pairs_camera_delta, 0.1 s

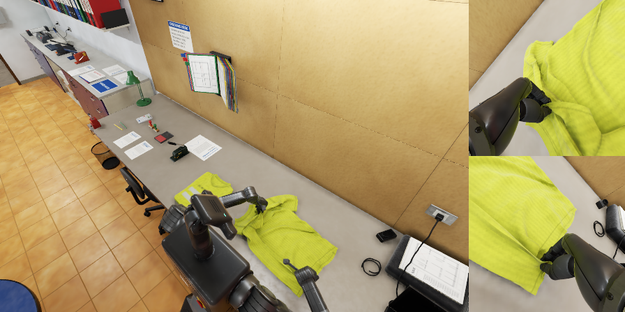R 347 638 1230, -9 83 56, 68 -36 64, 0, tips 16 40 124, 21 51 126, 5 47 126, -12 46 122, -28 88 110. L 161 356 1524, -12 81 57, -81 26 -53, 0, tips 11 -43 124, 21 -49 125, 3 -51 127, -12 -47 122, -27 -49 109. Base. Camera 1359, -6 -73 -68

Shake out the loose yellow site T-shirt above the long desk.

R: position x=+4 y=+2 z=+5 rotation rx=+0.1 ry=+1.1 rz=+1.1 thumb thumb_x=+5 thumb_y=+39 thumb_z=-23 index index_x=-3 index_y=-26 index_z=-13 middle middle_x=+1 middle_y=-11 middle_z=-7 ring ring_x=+0 ring_y=+0 ring_z=+0 little little_x=+0 little_y=+1 little_z=+0 | L: position x=+10 y=+1 z=+15 rotation rx=-0.9 ry=-2.6 rz=-0.7 thumb thumb_x=+10 thumb_y=-38 thumb_z=-23 index index_x=-3 index_y=+23 index_z=-12 middle middle_x=+3 middle_y=+14 middle_z=-8 ring ring_x=+0 ring_y=+0 ring_z=+0 | base forward=+0 left=+0 turn_left=+0.0
